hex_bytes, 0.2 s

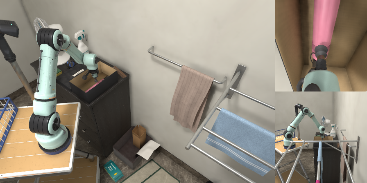R -317 980 1060, 2 100 1, -95 1 32, 40. Camera 1068, -1 72 70, 100 1 0

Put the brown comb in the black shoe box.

7637C25D18377C6573000
